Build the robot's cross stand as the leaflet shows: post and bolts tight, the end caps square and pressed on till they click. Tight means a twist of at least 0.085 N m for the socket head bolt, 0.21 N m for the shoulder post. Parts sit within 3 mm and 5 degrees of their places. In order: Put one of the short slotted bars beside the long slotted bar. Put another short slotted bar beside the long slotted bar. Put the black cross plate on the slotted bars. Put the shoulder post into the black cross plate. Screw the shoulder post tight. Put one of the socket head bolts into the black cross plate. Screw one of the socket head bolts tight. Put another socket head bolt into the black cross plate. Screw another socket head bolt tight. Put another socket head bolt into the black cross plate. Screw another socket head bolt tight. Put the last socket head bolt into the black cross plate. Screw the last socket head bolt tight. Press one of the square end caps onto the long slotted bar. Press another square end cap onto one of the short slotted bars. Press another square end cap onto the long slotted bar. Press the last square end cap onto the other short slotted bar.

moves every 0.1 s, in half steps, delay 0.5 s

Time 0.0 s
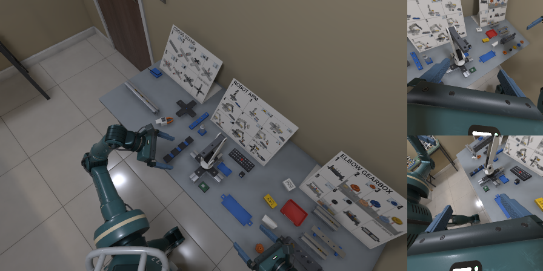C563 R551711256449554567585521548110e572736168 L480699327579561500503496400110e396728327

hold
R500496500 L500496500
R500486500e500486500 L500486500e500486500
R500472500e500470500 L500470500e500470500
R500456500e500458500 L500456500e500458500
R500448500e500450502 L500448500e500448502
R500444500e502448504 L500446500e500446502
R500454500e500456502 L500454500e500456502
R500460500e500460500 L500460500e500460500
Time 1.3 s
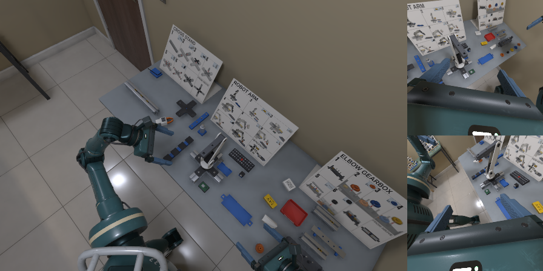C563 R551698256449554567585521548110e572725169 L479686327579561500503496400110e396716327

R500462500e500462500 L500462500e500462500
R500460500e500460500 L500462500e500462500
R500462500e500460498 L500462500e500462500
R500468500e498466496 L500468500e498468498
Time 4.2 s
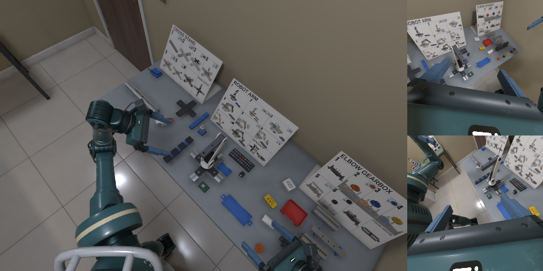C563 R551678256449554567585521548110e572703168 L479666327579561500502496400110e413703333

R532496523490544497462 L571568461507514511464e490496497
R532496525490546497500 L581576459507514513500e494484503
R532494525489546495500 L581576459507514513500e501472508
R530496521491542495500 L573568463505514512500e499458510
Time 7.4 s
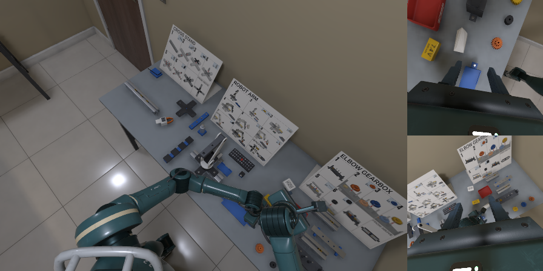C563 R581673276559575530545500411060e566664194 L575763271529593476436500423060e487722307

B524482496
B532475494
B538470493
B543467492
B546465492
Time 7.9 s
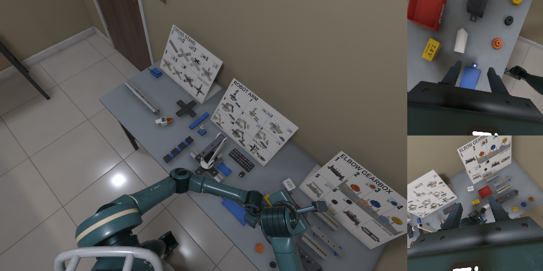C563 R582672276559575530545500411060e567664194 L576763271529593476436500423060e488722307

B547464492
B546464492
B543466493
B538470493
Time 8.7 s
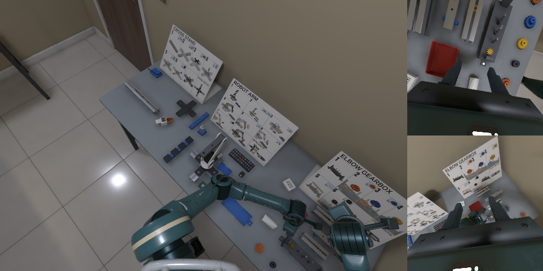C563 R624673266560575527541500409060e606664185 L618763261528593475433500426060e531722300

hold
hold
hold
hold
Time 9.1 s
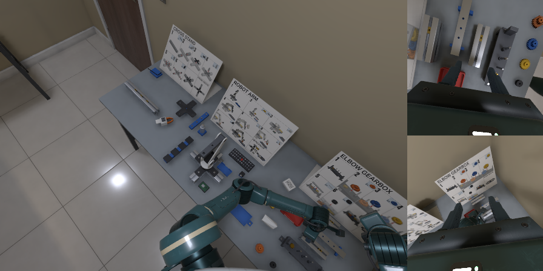C563 R643673261560575526540500408060e624664180 L637764256527593475432500427060e551722297

hold
hold
L497524494500502500500
L497548488500504500500
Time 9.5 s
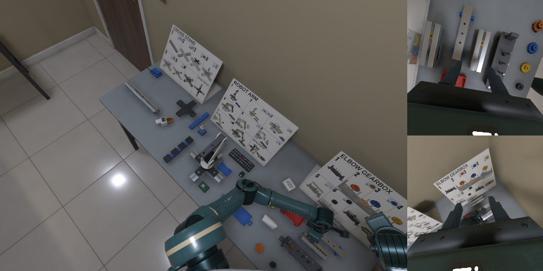C563 R645673260561575526540500408060e626664179 L639763256527593475432500427060e553722296

L495560484500506500500
L497554486
L497546488500502500500
L501540490500502500500
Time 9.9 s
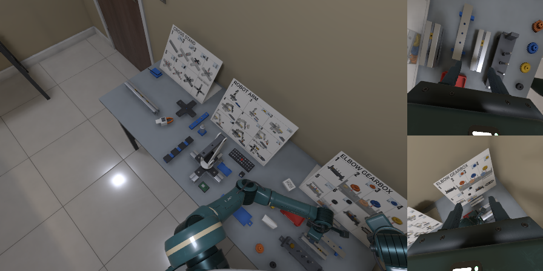C563 R645673260561575526540500408060e626664179 L639763256527593475432500427060e553722296

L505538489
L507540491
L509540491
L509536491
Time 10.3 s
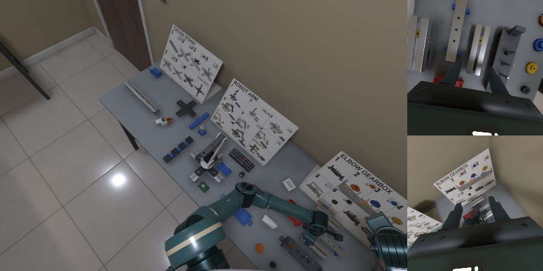C563 R646673260561575526540500408060e626664179 L639774253527593474430500429060e552726294

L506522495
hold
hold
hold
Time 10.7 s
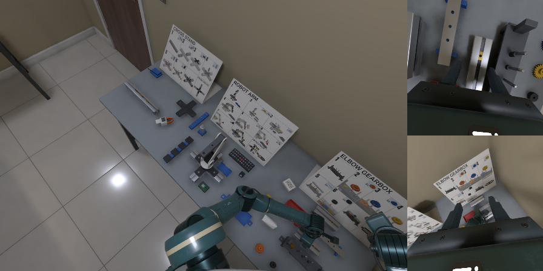C563 R646673260561575526540500408060e626664179 L640782251526593473429500430060e553728290

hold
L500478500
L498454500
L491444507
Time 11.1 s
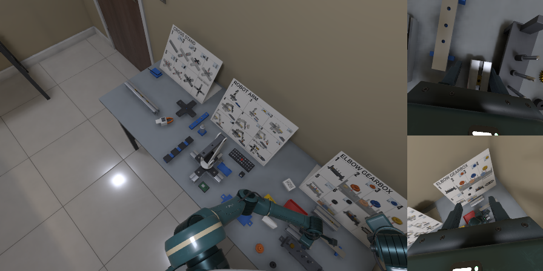C563 R646673260561575526540500408060e626664179 L641787249526593473429500430060e554729288

L479452514500498500500
L460470526500494500500
L445488533500494500500
L439506536500494502500e443520539
L449514531500494502500
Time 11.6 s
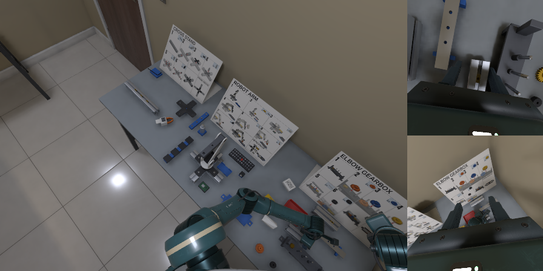C563 R646673260561575526540500408060e626664179 L641783249526593473429500430060e554728289

L466532521
L483544512
L492548505
L496546502
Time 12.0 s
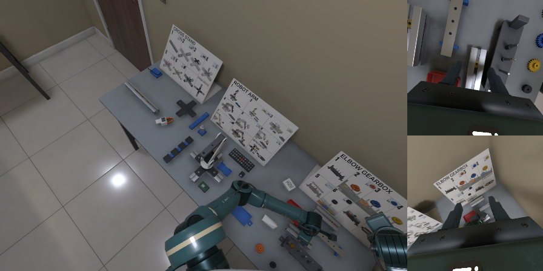C563 R646673260561575526540500408060e626664179 L633776254528593475431501427060e547728298

L496550502
hold
hold
hold
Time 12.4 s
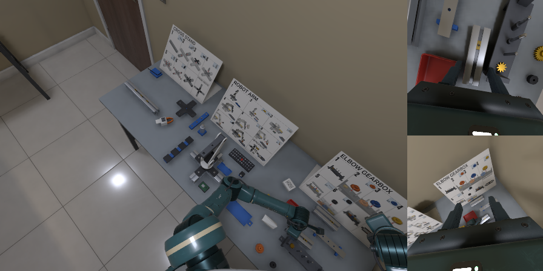C563 R646673260561575526540500408060e626664179 L626781259528593475433500426060e539731302

L496528500
L496510500
L496498500508498499500
L496494500508498497500
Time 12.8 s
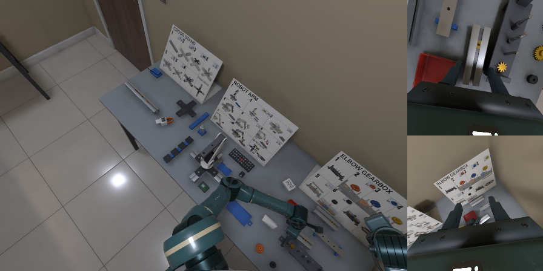C563 R645672260561575526540500408060e626664179 L626781259528592472433498426060e539731301

L496508500508498497500
L498532500506500499500
L498550500
L498570502
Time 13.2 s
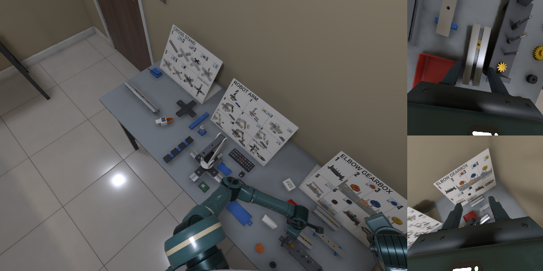C563 R646673260561575526540500408060e626664179 L626781259527592473433498426059e539731302

L496586502
L496598502508498501500
L506506501500500502500
hold
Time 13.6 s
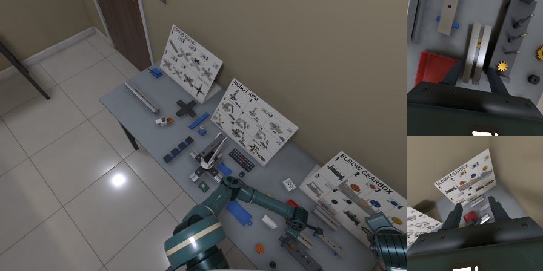C563 R645672260561575526540500408060e626664180 L625781260528593477434501425060e539731302

hold
hold
hold
L500494498
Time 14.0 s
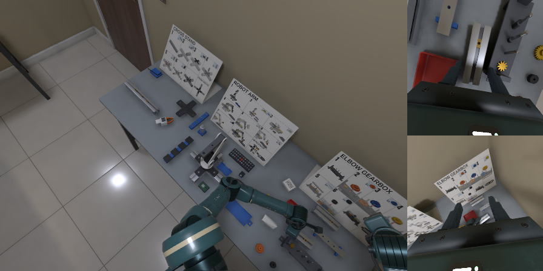C563 R644672260561575527540500408060e626664179 L625781259528592473433499425060e539731302

L502484496502500500500
L507482491502500498500
L517488488504500498500
L525498486504500498500
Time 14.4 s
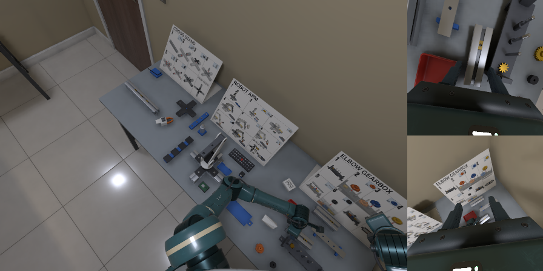C563 R645672260561575526540500408060e626664179 L626781260527592473434498425059e540731302

L529500485504500496500
L517502490
hold
hold
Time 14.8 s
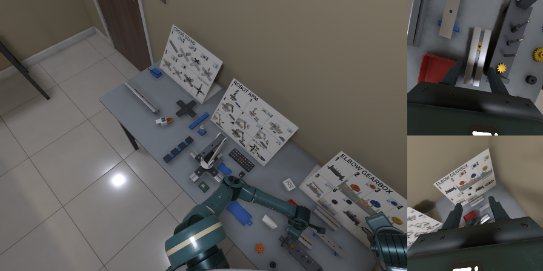C563 R645673260561575526540500408060e626664179 L627779259528593475434499425060e541730302

hold
hold
L502502500500500502500
L506504497498500502500
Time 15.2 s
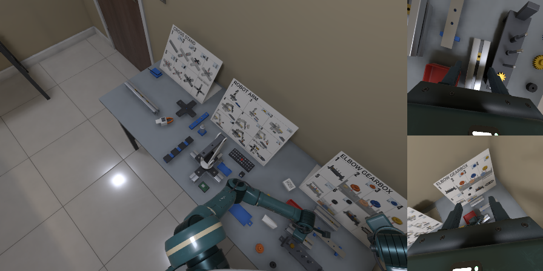C563 R646673260561575526540500408060e626664179 L631779256530593477434503425060e544730299

L510506495498500502500
L510506497498498502500
L508508497498500502500
L504510498
L504512498
L504512498
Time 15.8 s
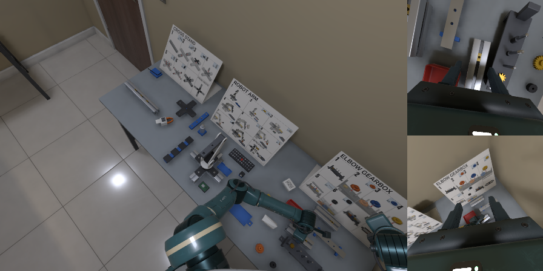C563 R646673260561575526540500408060e626664179 L632779256529593476434502425060e545729298

L504512498
L502512496
L502512496
L504512498
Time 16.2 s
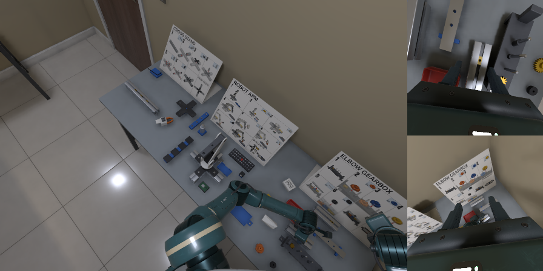C563 R646673260561575526540500408060e626664179 L633781255528593475434500425060e547729297

L504512498
L504512498
L502510498
L502510498
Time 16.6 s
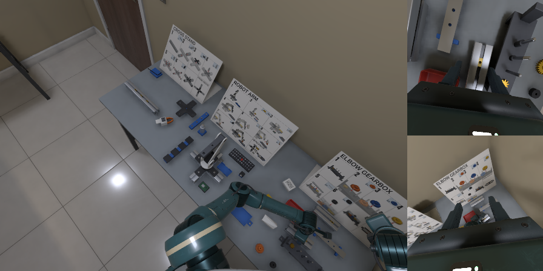C563 R646673260561575526540500408060e626664179 L634783255528593475434500425060e547730295

L502508498
hold
hold
L500500500500500500466
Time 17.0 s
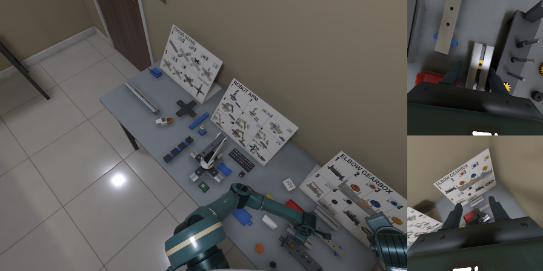C563 R646673260561575526540500408060e626664179 L635785254528593475434500425060e548731294

hold
hold
hold
hold
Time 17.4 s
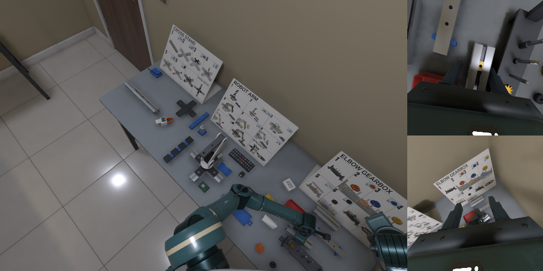C563 R646673260561575526540500408060e626664179 L635787254528593475434500425060e548731293

hold
hold
L500486500
L500466500
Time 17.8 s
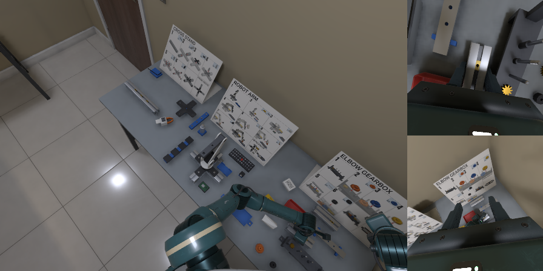C563 R646673260561575526540500408060e626664179 L635787254528593475434500425040e548731293

L500452500
L498448500
L492442505
L489434509500498500500
L482418520500492500500
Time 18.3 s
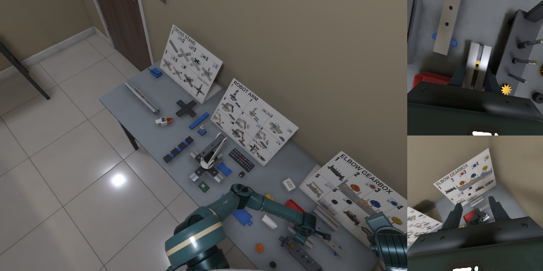C563 R646673260561575526540500408060e626664179 L635785254528593475434500425040e548731294

L473402531502486500500e483476536
L464394541504476500500
L458396550506468499500
L457398556508464499500
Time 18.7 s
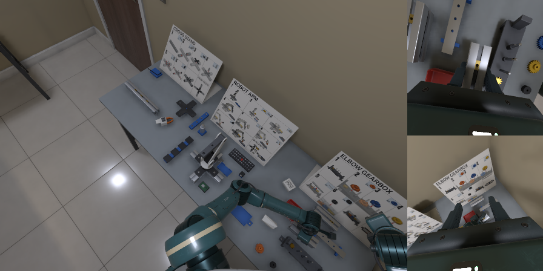C563 R646673260561575526540500408060e626664179 L634774255528593475434500425040e548728297

L455398558508462499500
L455396556508462497500
L455396556506462497500
L455396558506462495500e482438542
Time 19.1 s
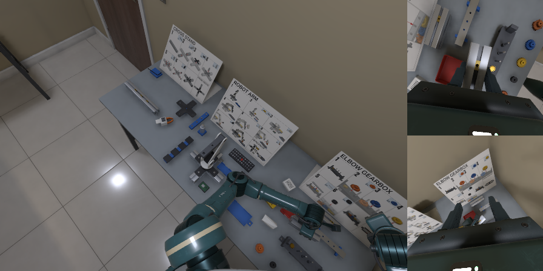C563 R646673260561575526540500408060e626664179 L628754262532593481444502417040e545723304

L455396558505462493500e473410553
L453394558505462491500e459390558
L453394558503462492500e458390546
L455396556503462492500e453394536
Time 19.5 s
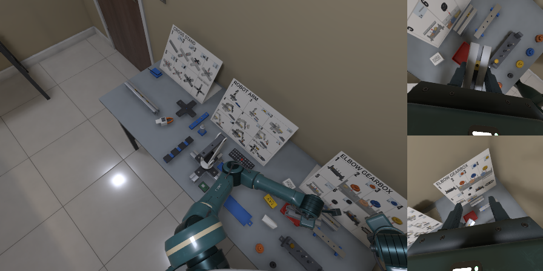C563 R646673260561575526540500408060e626664179 L618734274536593495468508406040e540715313

Re500498498 L457402554503464492500e450402527
L464418545503472492500e453422518
L473442533501480494500e467448509
L486466519502488496500
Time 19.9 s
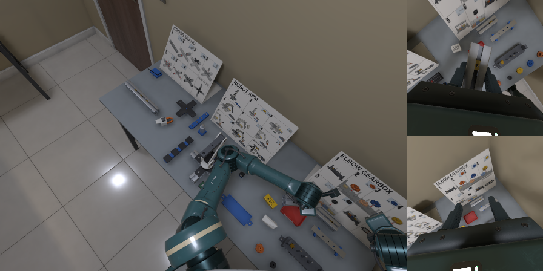C563 R646673260561575526540500408060e626664179 L609712286541591510495513401040e535699323

hold
hold
hold
hold
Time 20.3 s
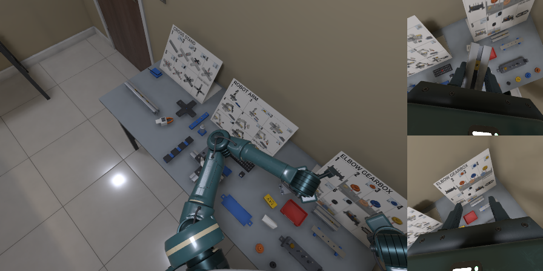C563 R646673260561575526540500408060e626664179 L601694296543588521518515403040e525679329

B500500504
B499500513
B498500525
B497499537
B497499548
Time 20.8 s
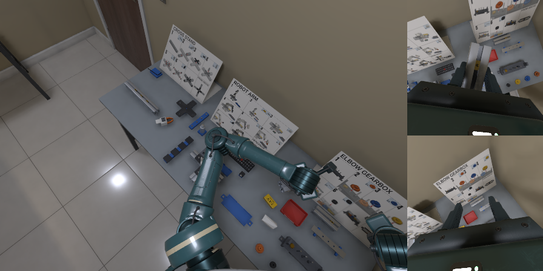C563 R646673260561575526540500408060e626663179 L600691298543587523522515404040e523676329

B496499558
B496499566
L498498500 B495498573
B495498578
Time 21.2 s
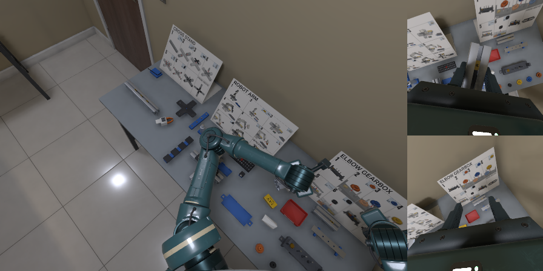C563 R642673266559575529544500410060e626663183 L594692301542587525526515405040e518676329

B494498581
B494498581
B495498580
B495498578
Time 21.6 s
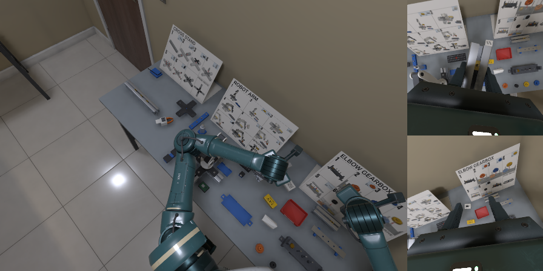C563 R627673285553575539559500419060e626663199 L574692312537587532542515411040e496676327

B495499573
B495499567
B496499559
B497499549
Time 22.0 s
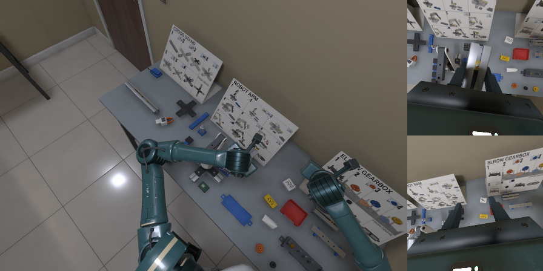C563 R603673307543575550576500435060e622663222 L545691320528587540562515423040e466676316

B498499538
B498499527
B499500515
hold
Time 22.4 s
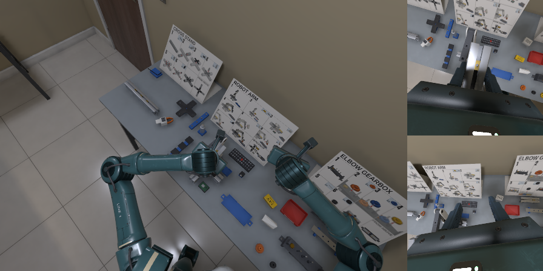C563 R577673320532575558588500452060e613663242 L518691322520587545576515437040e440676301

hold
hold
hold
hold
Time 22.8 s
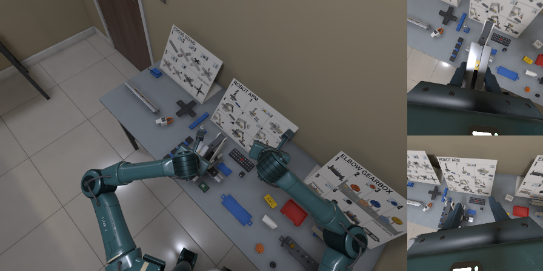C563 R564673325526575561592500461060e606663253 L504691320515587546582515445040e428676291

hold
hold
R519514492499508508500e521496488
R539532482499518516500e542506478
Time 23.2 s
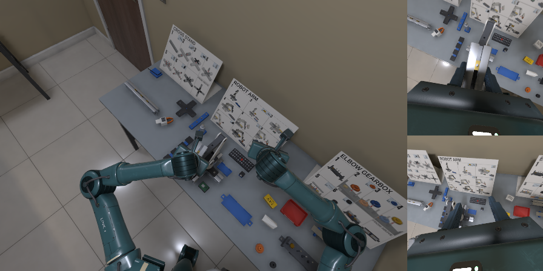C563 R563673325525575561592500461060e605663253 L504691321515587546583515446040e427676290

R566552472498528526500
R579566465497534534500
R589572462495540539500
R591574460495542539500
R591574460495542539500
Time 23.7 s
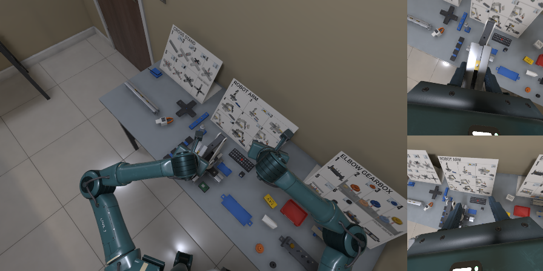C563 R564674325525576560592502460060e607663253 L504691321515587546583515446040e427676290

R591574460495542539500
R591574460495542539500
R591574462495542537500
R591574460495542537500
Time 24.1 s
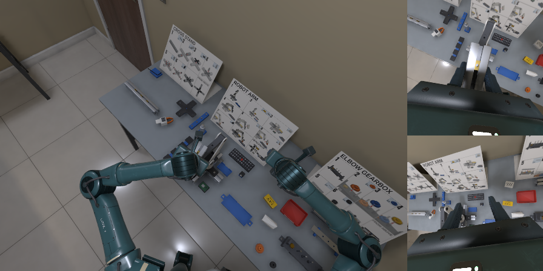C563 R580686318521582554577520440060e621672245 L504691320515587546583515446040e427676290

R591574460493544535500
R591574460491544533500
R591572462489544531500
R593572461487546531500
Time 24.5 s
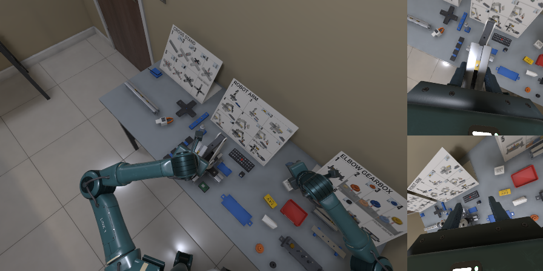C563 R599702310512588547547536420060e635685231 L504691320515587546583515446040e427676290

R591574460487548529500
R591574460484548528500
R591574460484546528500
R591572460485546530500
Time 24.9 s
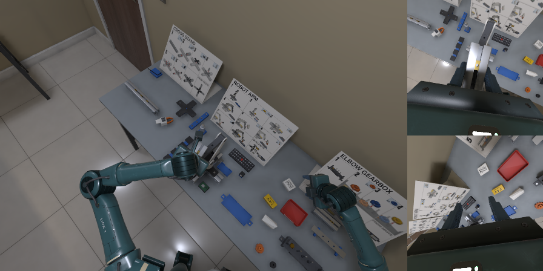C563 R617717301503591540510540409060e643694215 L504691320515587546583515446040e427676290

R591574460484546528500
R585578464486544525500
R577586467488540523500
R558596477492530519500
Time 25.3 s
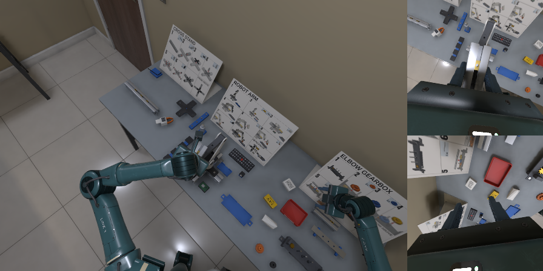C563 R637733293495595532471529409060e646697203 L504691320515587546583515446040e427676290

R537602485493518511500
R515588493496508504500
R506564497
R500532500
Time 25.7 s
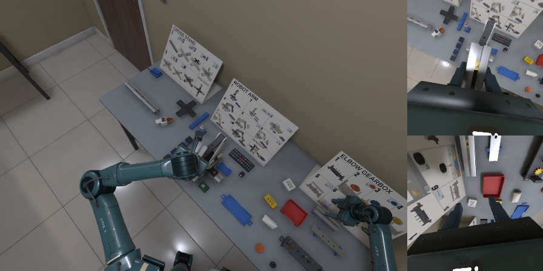C563 R655748285485596525439510422060e646700198 L504691320515587546583515446040e427676290

hold
hold
hold
hold
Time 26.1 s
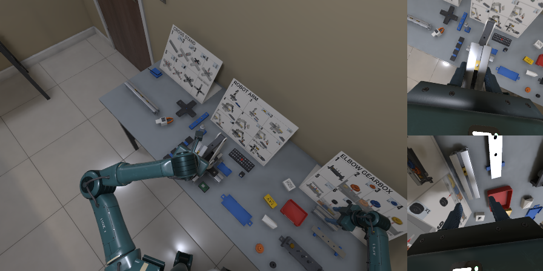C563 R664768281479595522427500432060e644706201 L504691320515587546583515446040e427676290

R502518504500498500500
R503534506500496500500
R499542508500496500500
R497540508500496500500
R495540507
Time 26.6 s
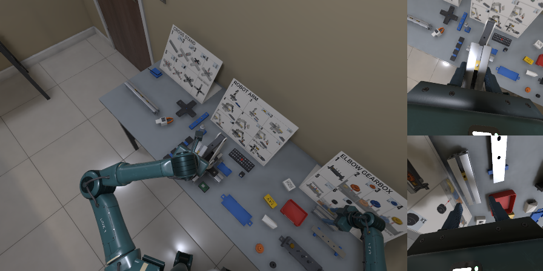C563 R664772281479595523427500432060e643708201 L504691320515587546583515446040e427676290

R495542507
R493542507
R493538507
R494524505
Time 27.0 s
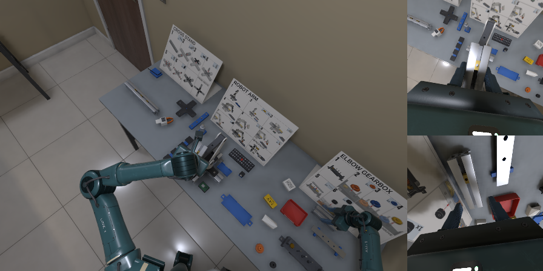C563 R664777282479595522428500430060e642710204 L504691320515587546583515446040e427676290

hold
hold
hold
R500500502500500500466
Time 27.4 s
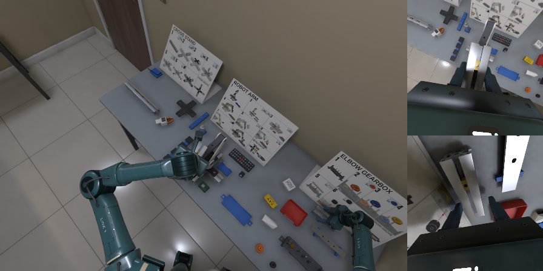C563 R663786283478595522429500430060e639714209 L504691320515587546583515446040e427676290

hold
R500498500
hold
hold
